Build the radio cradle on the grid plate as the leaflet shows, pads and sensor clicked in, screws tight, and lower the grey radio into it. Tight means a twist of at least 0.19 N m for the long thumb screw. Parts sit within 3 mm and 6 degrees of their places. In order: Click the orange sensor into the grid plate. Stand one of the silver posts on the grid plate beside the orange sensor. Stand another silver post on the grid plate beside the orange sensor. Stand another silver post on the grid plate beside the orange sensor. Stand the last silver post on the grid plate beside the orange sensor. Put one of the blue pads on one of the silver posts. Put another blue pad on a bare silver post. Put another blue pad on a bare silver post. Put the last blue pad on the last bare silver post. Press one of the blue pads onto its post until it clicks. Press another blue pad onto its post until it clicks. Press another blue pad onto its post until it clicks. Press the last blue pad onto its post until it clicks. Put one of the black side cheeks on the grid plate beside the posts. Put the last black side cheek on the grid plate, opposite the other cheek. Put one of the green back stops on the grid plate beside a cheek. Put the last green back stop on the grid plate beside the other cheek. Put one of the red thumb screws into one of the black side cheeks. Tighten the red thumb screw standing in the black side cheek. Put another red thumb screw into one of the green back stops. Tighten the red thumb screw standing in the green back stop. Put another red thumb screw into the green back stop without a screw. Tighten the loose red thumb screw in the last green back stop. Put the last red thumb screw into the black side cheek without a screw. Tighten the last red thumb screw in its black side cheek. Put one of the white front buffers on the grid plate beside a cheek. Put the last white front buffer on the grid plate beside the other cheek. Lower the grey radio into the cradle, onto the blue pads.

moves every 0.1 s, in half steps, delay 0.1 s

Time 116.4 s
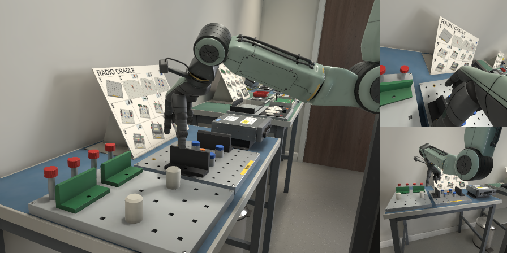C514 R491552441492600497461500592080t519487647i520620650m508553590r487548579e596513409

R466498487502434501500
R466498487502436501500
R467500490500436500500
R467500490500436500500
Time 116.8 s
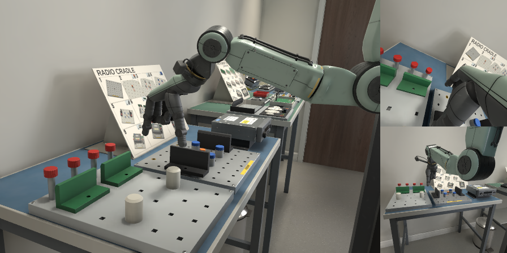C514 R483552438496600494417500556080t519487647i520620650m508553590r487548579e594513410

R466498489502438501500
R466498487502438501500
R466500487502436501500
R466500487502434501500
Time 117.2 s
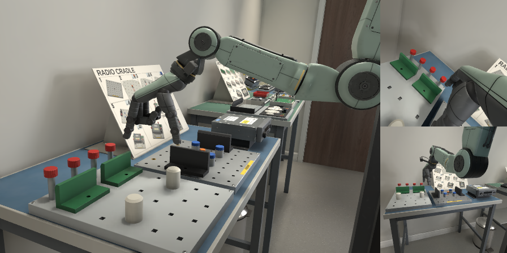C514 R477552436499600495402500517080t519487647i520620650m508553590r487548579e588512413

R465500486500430500500
R465502486500428500500
R463502485502428501500
R463500485501426503500
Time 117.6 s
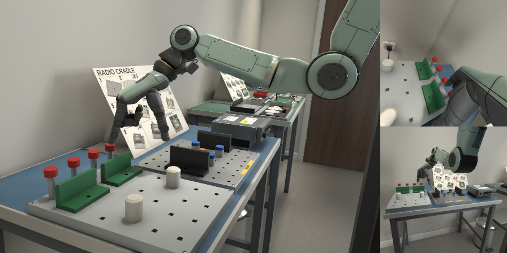C514 R469552433501600497406500465080t519487647i520620650m508553590r487548579e575508419

R465500484501428503500
R467502485502434501500
R473502488500446500500
R480502491499458502500
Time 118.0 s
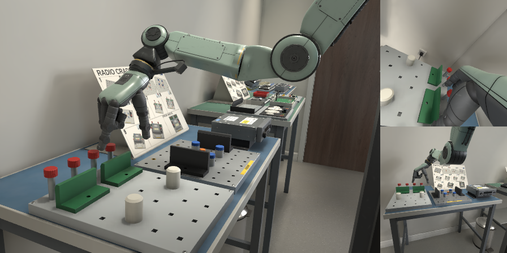C514 R462553429501600500438500422080t519487647i520620650m508553590r487548579e557499426

R487510494499472502500
R493518497500484500500
R496514498500492500500
hold
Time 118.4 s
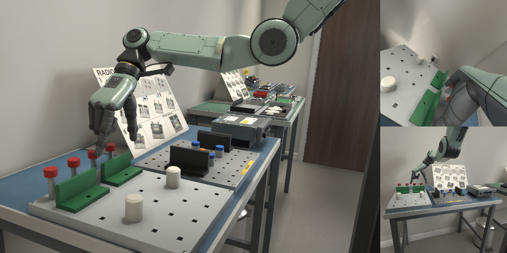C514 R458556428500600500458500409080t519487647i520620650m508553590r487548579e547492429

hold
hold
R502520501
R502540501
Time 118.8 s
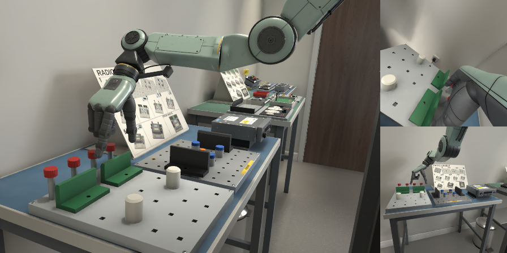C514 R458556428500600500459500409080t519487647i520620650m508553590r487548579e546492429

R500542500
R500534500t500507502i500501500
R500518500t500510502i500497500
Rt500509501
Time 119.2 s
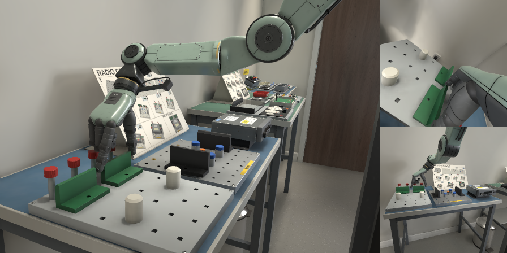C514 R458565428500600500459500409076t520491648i520620650m508553590r487548579e545491430

R500498500t500501500i500497500
Rt500507502i500493502m500500498r500500499
Rt500517503i500483503m500499496r500500496
Rt501527502i501474503
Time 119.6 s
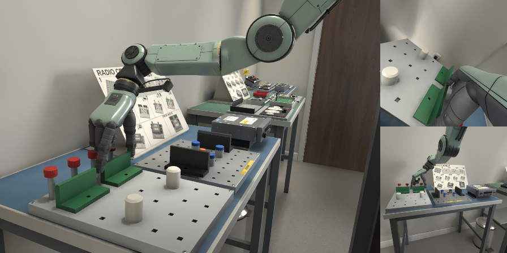C514 R458565428500600500459500409070t520495649i520616651m508553589r487548579e545491430

Rm500500496r500500496
Rm500500496r500500497
Rm500500496r500500497
Rt500525502m500500496r500501497
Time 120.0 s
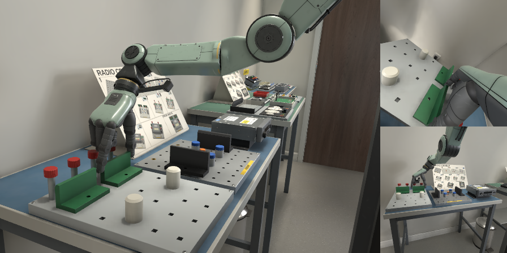C514 R458565428500600500459500409068t520497649i520615651m508552583r487549574e545491430

R500498500
R500482500500502500500m501500496r500501497
R501462503500504500500
R508444510500514500500m500501497r500501497
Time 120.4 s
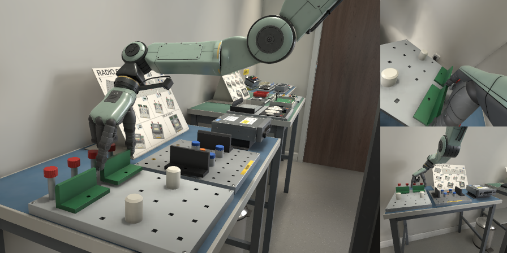C514 R458561428500600500457500410068t519497649i520615651m508552578r487550570e547492429

R515436520500526500500
R521442531500542500500
R526454540499556497500m500501499r500501499
R531464547499564497500
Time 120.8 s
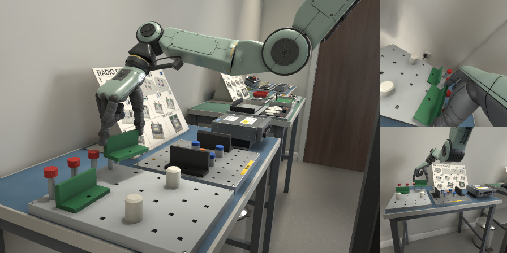C514 R462550433500600500437500423068t519497649i520615651m508553576r487551568e555498428

R531472552500568500500
R535480553500572500500
R535482553500574500500
R534486555500574500500
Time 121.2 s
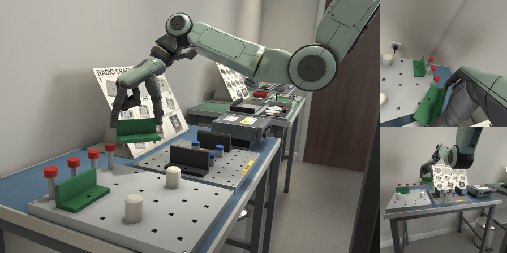C514 R469544445500600499406499466069t519497649i520615651m508554576r487551567e569505425

R534492555501572498500
R534494555501572498500
R533496552503574499500
R535498553503574499500
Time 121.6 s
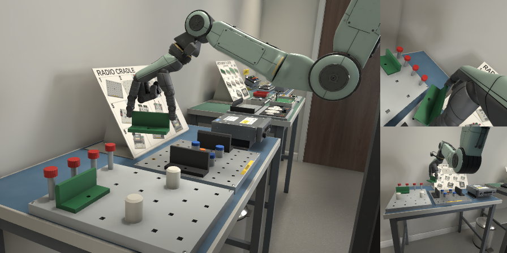C514 R478542459500600498404500528069t519497649i520615651m508554576r487551567e582510419

R535500553503572499500
R534502555503572499500
R532504554503574499500
R532508554501574498500
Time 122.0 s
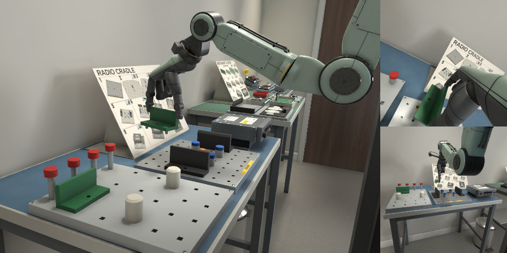C514 R484542469498600499429500570069t519497649i520615651m508554576r487551567e584511418

R532510554501572498500
R534512555503572499500
R535516553503574499500
R535522553501574498500t502525502
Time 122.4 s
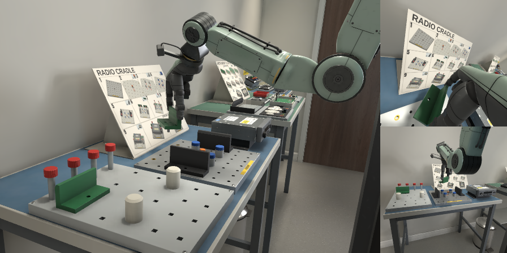C514 R492544481497600499477500597069t519497649i520615651m508554576r487551567e581510419

R533528552502572496500
R530540549502566496500
R527552543501558498500
R518554528501540498500
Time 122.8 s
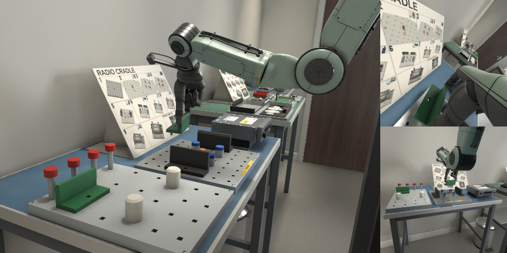C514 R499552493498600501529500596069t520497649i520615651m508554576r487551567e573507423

R509550513501518498500
R503532503501506498500
R503512499
hold
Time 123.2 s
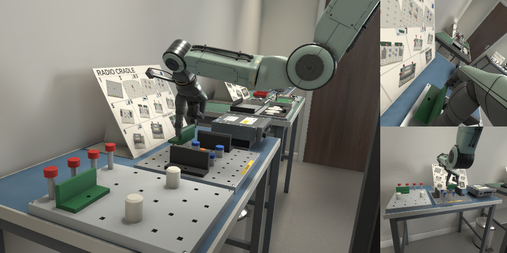C514 R501561495499600501542499591069t520497649i520615651m508554576r487551567e569505426

hold
hold
R498504499502498501500
R498508499504498502500
R499508497
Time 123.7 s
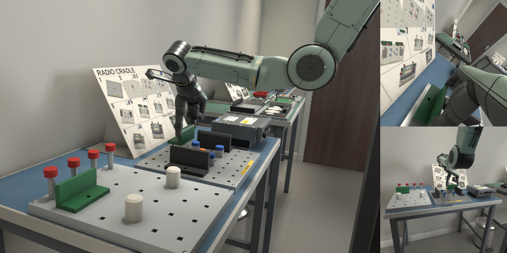C514 R501562495498600503541498591069t520497649i520615651m508554576r487551567e570505426

R499506497
R500506500
R499508502
R500508500
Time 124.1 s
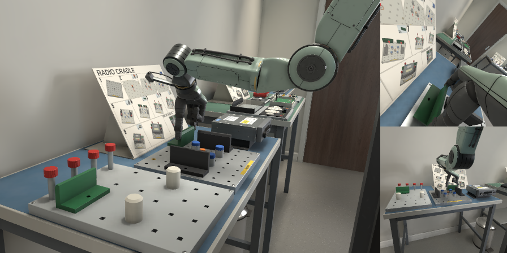C514 R501564495498600503541498591069t520497649i520615651m508554576r487551567e570505426

R500506500
R500506500
R500508500
R500506500498500499500
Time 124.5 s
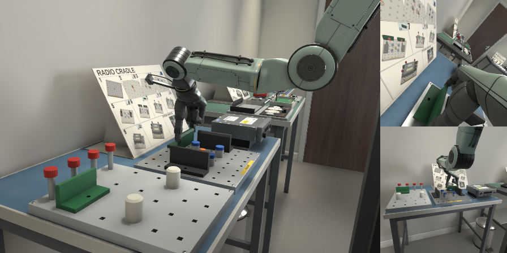C514 R500565495498600503541498591069t520497649i520615651m508554576r487551567e570505426

R501504498
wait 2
R500500500
hold
R500500500
hold
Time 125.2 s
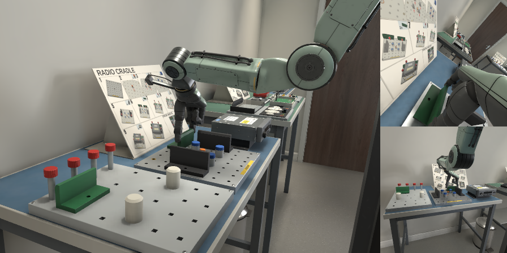C514 R500565495499600502541499591069t520497649i520615651m508554576r487551567e569505426

Rt500517502i500484502
R501502498t500504501i500496501
R501504498500502500500t500499500i500501500
hold
Rt500500501i500499500
Rt500500501i500499500
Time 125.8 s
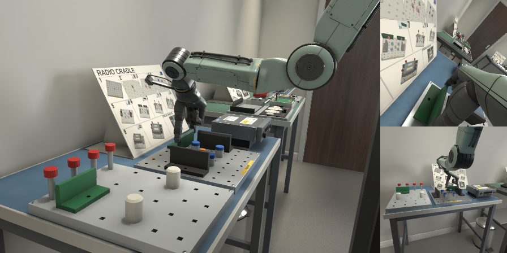C514 R500566495499600502542499591073t520494649i520618650m508554576r487551567e569505426

Rt500498500i500502500
R500500500t500495499i500506499m500499505r500498504
R500484500t500494498i500507498m500499507r500499506
R500462500i500504499m500500507r500499508
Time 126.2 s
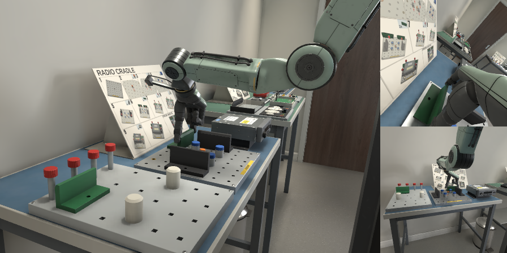C514 R501566495499600502542499591079t520490648i520623649m508553579r487550570e569505426

R493456490500490500500m500500507r500499507
R487460476500478500500m500499506r500499506
R477470459500462500500m500499505
R467478443500446500500
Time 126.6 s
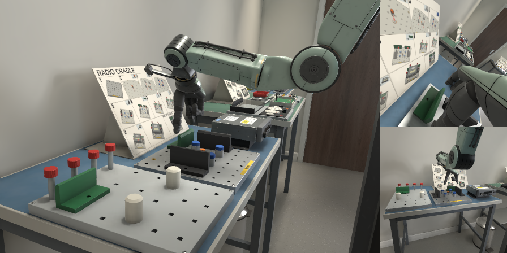C514 R498556492498600502531499595083t520487647i520625648m508552588r487549578e571506424

R460486429500434500500
R454490422497428501500
R452492421497426501500
R452494421499424502500
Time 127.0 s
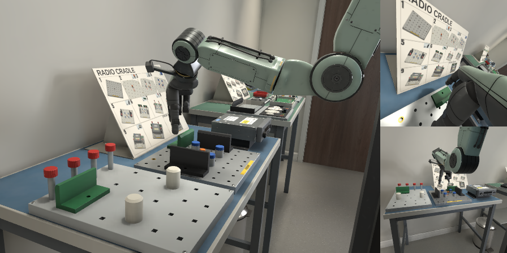C514 R489553476498600500481500598083t520486647i520625648m508552589r487549579e579509418

R452494421499424502500
R453496419497426501500
R453496419497426501500
R453498419497424501500
